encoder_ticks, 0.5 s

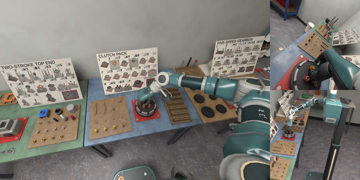R joints 65 54 -93 94 109 -48 -68, 468 -141 902, 1 -1 -100, -3 100 -1, 9, tips 15 30 124, 15 63 125, 6 44 75, -10 40 66, -22 39 59. Torso joints 815. Base. Head -11 53. Camera 126 -19 1528, 59 -11 -80, -19 -98 0
2789,2666,988,3119,3287,1506,1269,9,15,30,124,15,63,125,6,44,75,-10,40,66,-22,39,59,815,0,0,2048,1923,2651

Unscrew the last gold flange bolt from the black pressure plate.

2788,2665,988,3118,3287,1506,1268,0,15,37,124,16,56,125,6,44,74,-10,40,65,-21,39,59,815,0,0,2048,1922,2650
